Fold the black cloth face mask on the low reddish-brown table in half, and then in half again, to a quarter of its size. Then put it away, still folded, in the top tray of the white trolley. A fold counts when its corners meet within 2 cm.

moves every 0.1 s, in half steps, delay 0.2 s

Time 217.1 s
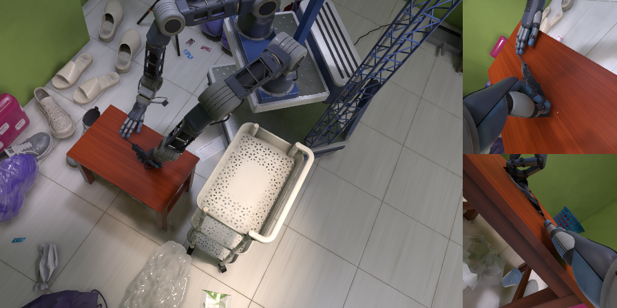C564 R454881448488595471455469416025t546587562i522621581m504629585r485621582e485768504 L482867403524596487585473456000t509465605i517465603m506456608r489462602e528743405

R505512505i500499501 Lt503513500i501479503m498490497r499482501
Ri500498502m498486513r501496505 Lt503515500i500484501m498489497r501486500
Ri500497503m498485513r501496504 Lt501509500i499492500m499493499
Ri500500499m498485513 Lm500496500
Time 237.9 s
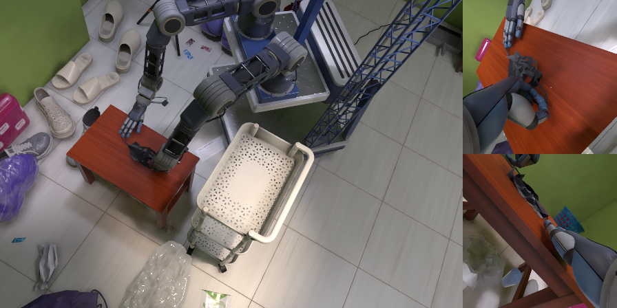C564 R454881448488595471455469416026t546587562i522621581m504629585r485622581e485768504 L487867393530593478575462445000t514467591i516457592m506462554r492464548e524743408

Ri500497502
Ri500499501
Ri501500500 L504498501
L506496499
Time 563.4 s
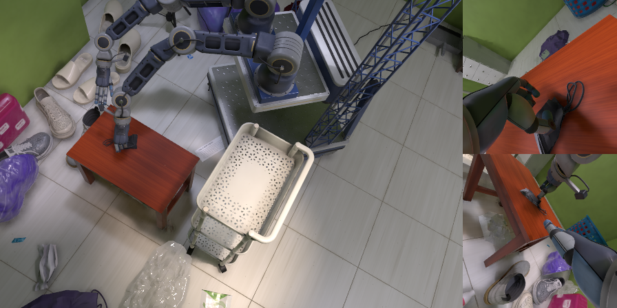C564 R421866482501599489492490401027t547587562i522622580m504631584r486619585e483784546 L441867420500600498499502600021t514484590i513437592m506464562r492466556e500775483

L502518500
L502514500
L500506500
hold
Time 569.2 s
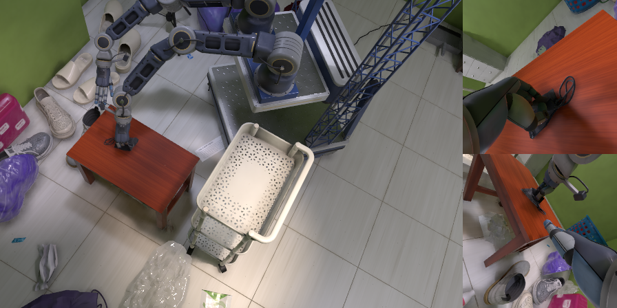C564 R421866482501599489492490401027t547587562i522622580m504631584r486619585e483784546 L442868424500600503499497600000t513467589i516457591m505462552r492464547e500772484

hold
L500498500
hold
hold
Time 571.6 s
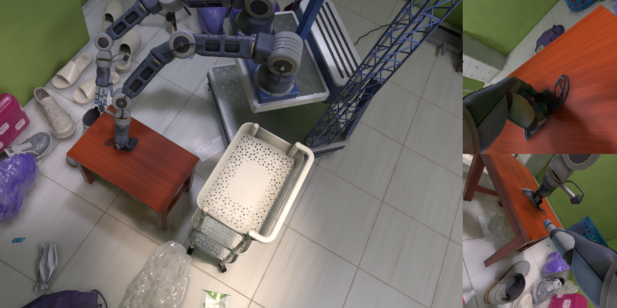C564 R421866482501599489492490401027t547587562i522622580m504631584r486619585e483784546 L441871423500600504499496600000t513468590i516457591m505462552r492464547e500776481

hold
hold
hold
hold
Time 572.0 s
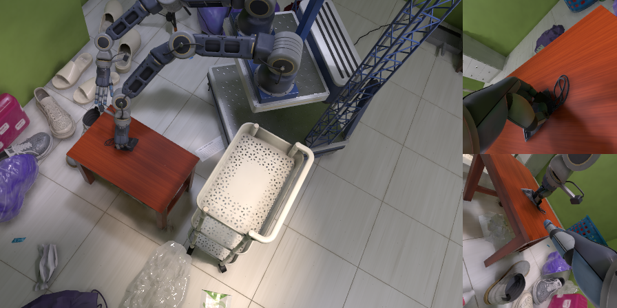C564 R421866482501599489492490401027t547587562i522622580m504631584r486619585e483784546 L441871423500600504499496600000t513468590i516457591m505462552r492464547e500775481

hold
L500498498
L501496496t503493497i502506496m500500501r500500501
Rr500499500 L503494495t502500499i500498499m500500503r500501504
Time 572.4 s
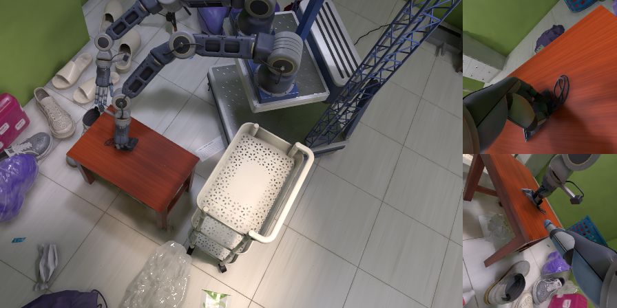C564 R421866482501599489492490401027t547587562i522622580m504631584r486619585e483784546 L441871423500600504499496600000t513468590i516457591m505462552r492464547e500775481

Rr499502497 L503490495t501507500i497490500m500501506r500502507
L501482496t501509501i495488501r500500506
L501476496t500508501i497490501m500500505r500501504
L501472496i499496500m500500505r500501502
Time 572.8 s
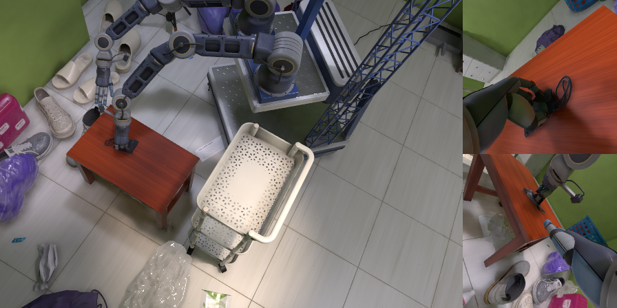C564 R421866482501599489492490401027t547587562i522622580m504631584r486618586e483784546 L441870422500600504499496600001t514471590i516451591m505463557r492466552e499774481

Rr500503496 L502470499502498500500
L508472502500488500500
L512476501500478500500
L516480502500470498500
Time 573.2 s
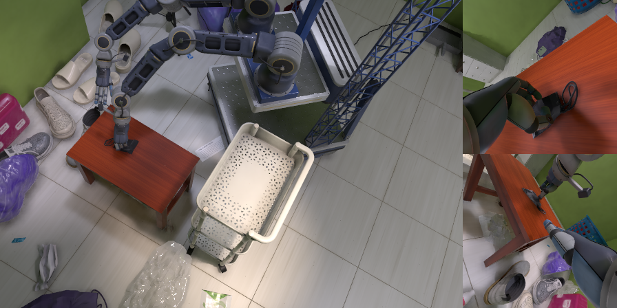C564 R421866482501599489492490401027t547587562i522622580m504631584r485619585e483784546 L441864422500600505497495600010t514477590i515445592m505463562r492466555e499769482

L518482500500466498500
L520484503500464500500
L522484503500464500500
L522484503500464500500
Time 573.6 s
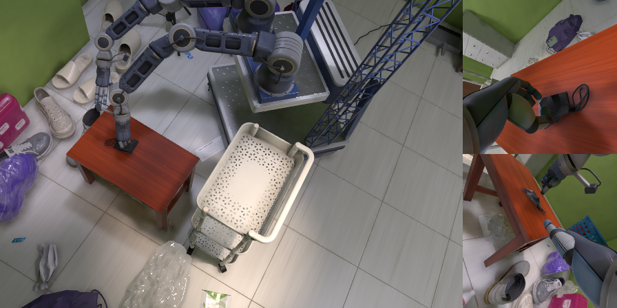C564 R421866482501599489492490401027t547587562i522622580m504631584r485619585e483784546 L445860422499600505474495596010t514477590i515445591m505463563r492466555e499768482

L520486501500464500500
Rr500499500 L520488503500464500500
Rr500502497 L518492502500464498500
Rr500503496 L516494502500464498500
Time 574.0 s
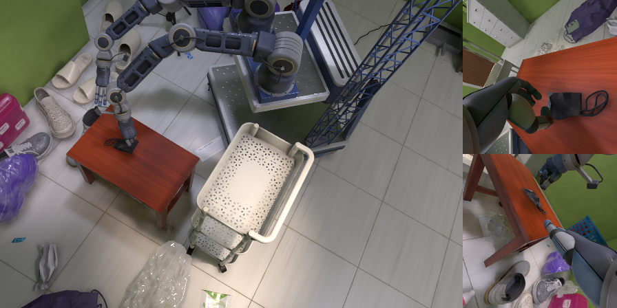C564 R421866482501599489492490401027t547587562i522622580m504631584r485619585e483784546 L449857423498600504449495586010t514477590i515445591m505463563r492466555e499768481

L516498502500464500500
L514498503500466500500
L514498503500464500500
L514498503500464500500
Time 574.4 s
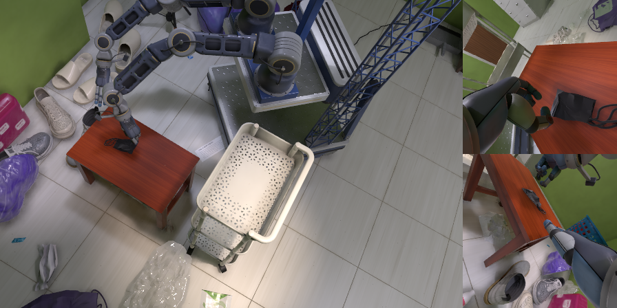C564 R421866482501599489492490401027t547587562i522622580m504631584r486619585e483784546 L452857423497600503427495568010t514477590i515445591m505463563r492466555e498770476

L514498501500466500500
L512498503500472500500
L508498502500480500500
L506498501500490500500
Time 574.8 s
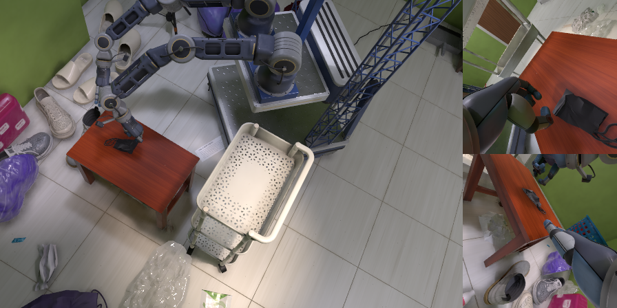C564 R421866482501599489492490401027t547587562i522622580m504631584r486619585e483784546 L455857424496600502412496547010t514477590i515445591m505463563r492466555e498771471

hold
hold
hold
Rr500499500 L497512495502496500500t499506501i499494500
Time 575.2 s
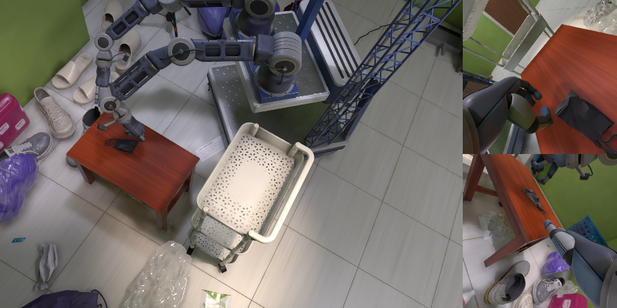C564 R421866482501599489492490401027t547587562i522622580m504631584r486619585e483784546 L456857424496600502409496541010t514477590i515445591m505463563r492466555e498771470

Rr500502497 L494526492501492502500
L495538488501490502500t499505500
L492544490501488502500t500502499
L496540493
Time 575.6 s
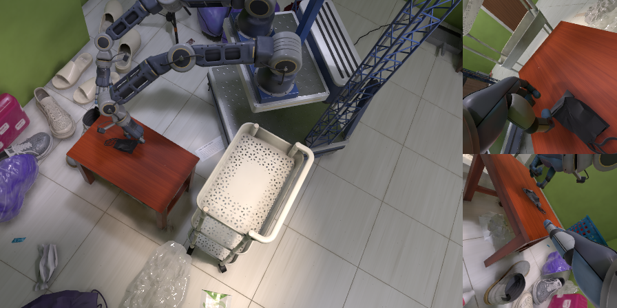C564 R421866482501599489492490401027t547587562i522622580m504631584r486618586e483784546 L455862422495600502407495537018t513482591i514439592m505463563r492466555e500778463

L499528498
L500518500500500502500
L502512499e522540462
L502504500e520532468
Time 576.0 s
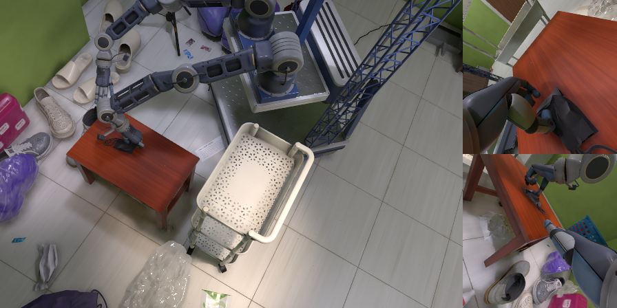C564 R421866482501599489492490401027t547587562i522622580m504631584r486619586e483784546 L454869422494600502406494533019t513483590i514439592m505463563r492466555e504789453

L504502501e507514487
hold
hold
hold
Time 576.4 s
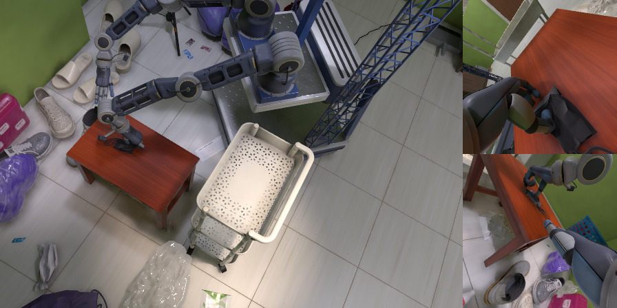C564 R421866482501599489492490401027t547587562i522622580m504631584r486619585e483784546 L454870422494600502406494533019t513483590i514439592m505463563r492466555e507794449

L502496500e508514483
Re500502502 Le514524475
Re499504504 Le511524478
R500496500e499504504 L502498500e505516489
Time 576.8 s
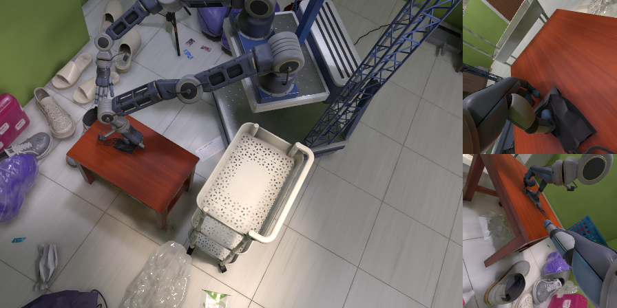C564 R421866482501599489492490401027t547587562i522622580m504631584r486619585e483784546 L454870422494600502406494533019t513483590i514439592m505463563r492466555e508796446

Re498502501 L500498498e499508496
Le496504501
hold
hold
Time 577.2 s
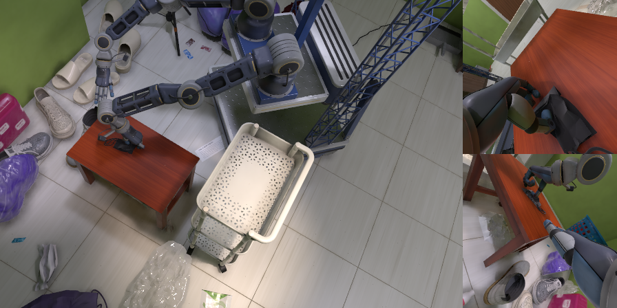C564 R421866482501599489492490401027t547587562i522622580m504631584r486619585e483785547 L454870421494600502406494533019t513483590i514439592m505463563r492466555e509799444

L498486500
L492474498
L488462497
Rr500499500 L488452499
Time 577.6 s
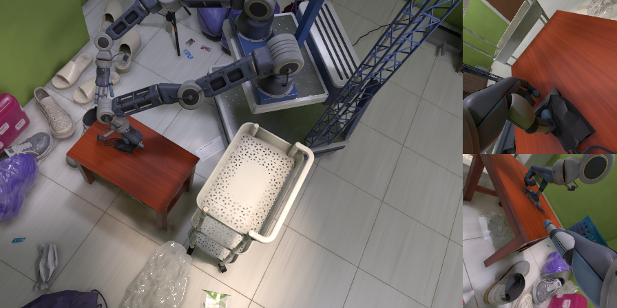C564 R421866482501599489492490401027t547587562i522622580m504631584r486619585e483785547 L453868421494600502406494533019t513483590i514439592m505463563r492466555e508797444

Rr499502497 L488448497
L488450497
L492462498
Rr500503496 L496476499
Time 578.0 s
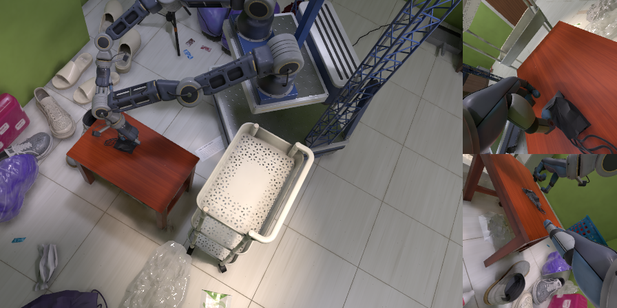C564 R421866482501599489492490401027t547587562i522622580m504631584r485618586e483785547 L450857420494600502406493533019t513483590i514439592m505463563r492466555e507792443

Rr500503496 L499486498
L500494500
hold
hold
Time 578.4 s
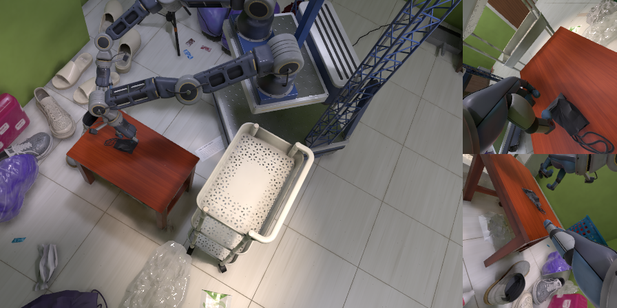C564 R421866482501599489492490401027t547587562i522622580m504631584r485619585e483785547 L449854420494600502406494533019t513483590i514439592m505463563r492466555e506790444

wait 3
L504498501
hold
Rr500499500
Rr500502497
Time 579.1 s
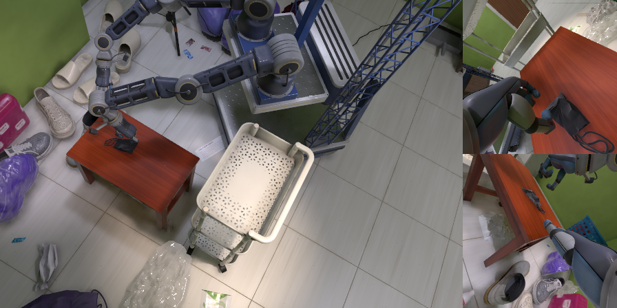C564 R421866482501599489492490401027t547587562i522622580m504631584r485619585e483785547 L449854420494600502406494533019t513483590i514439592m505463563r492466555e506791443

Rr500503496
hold
L500494498
L497492495
L495488495500498500500
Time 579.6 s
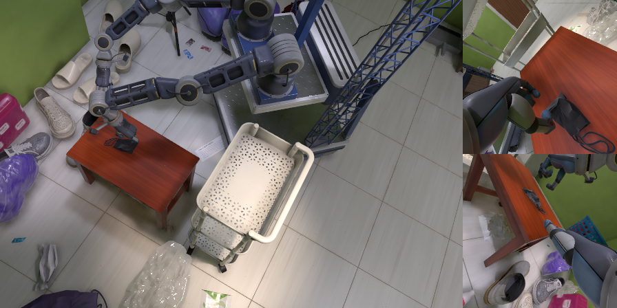C564 R421866482501599489492490401027t547587562i522622580m504631584r486619585e483785547 L449854420494600502406494533019t513483590i514439592m505463563r492466555e506791443

L497484497498498500500
L497480497498500501500e484470525
L499478496e481460535
R502498500 L502474499e482452541
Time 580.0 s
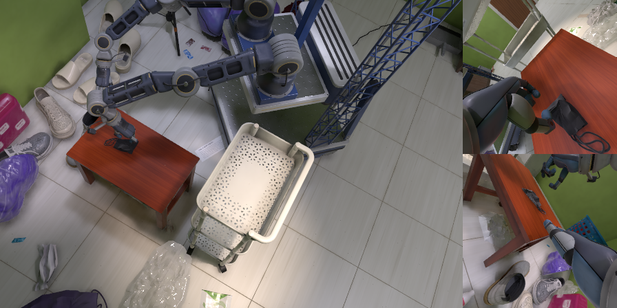C564 R421866482501599489492490401027t547587562i522622580m504631584r486619585e483785547 L447851419494600502406494533019t513483590i514439592m505463563r492466555e502783449

L508474502
L514474503
L519474507
Rr500499500 L520478509
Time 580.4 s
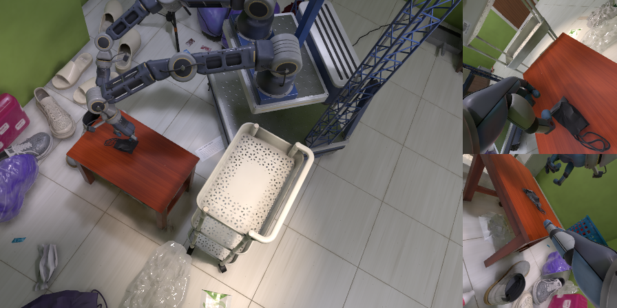C564 R421866482501599489492490401027t547587562i522622580m504631584r486619585e483785547 L449846419493600502406493533019t513483590i514439592m505463563r492466555e499772459

Rr500502497 L520482509
L520484509500500498500
L517488508
L511492505
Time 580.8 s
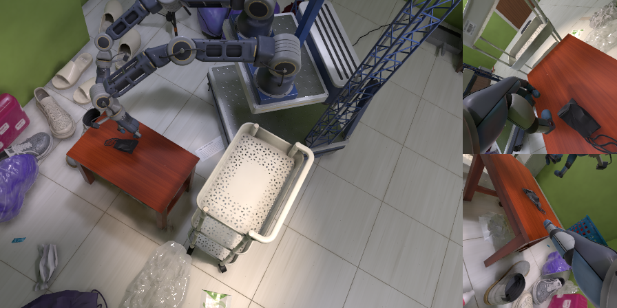C564 R421866482501599489492490401027t547587562i522622580m504631584r486618586e483785547 L453842421494600502406494533019t513483590i514439592m505463563r492466555e498763467

hold
hold
hold
L502502500
R500496500e499502504 L502508500e499508494
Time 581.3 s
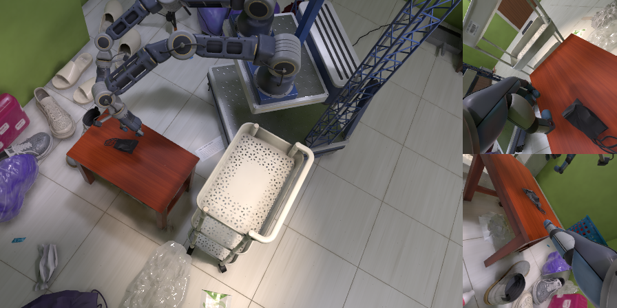C564 R421866482501599489492490401027t547587562i522622580m504631584r486619586e483785547 L454842422494600502406494533019t513483590i514439592m505463563r492466555e498762469

Re498504508 L500514500e499516494
Re498506510 L500520500e500524498
Re498506510 L502524500e500530500
Re497508512 L502532500e500536500
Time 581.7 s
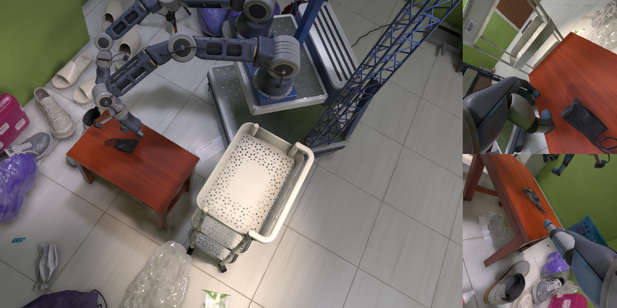C564 R421866482501599489492490401027t547587562i522622580m504631584r486619585e482785549 L454845422494600502406494533019t513483590i514439592m505463563r492466555e498765469

Re497508512 L502534500e500540498
R502496500e497508512 L500536500e500540498
Re498510510 L500536500e500540498
Re498510508 L502536500e500540498
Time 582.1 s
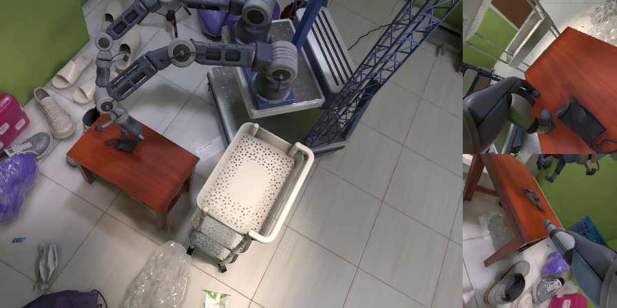C564 R421866482501599490492490401027t547587562i522622580m504631584r486619585e481787552 L454853422494600502406494533019t513483590i514439592m505463563r492466555e498773469

Re498510508 L502534500e500538500
Re499510506 L502530500e500534500
R502498500e499510504 L500522500e500528498
Re501508504 L500518500e501522496
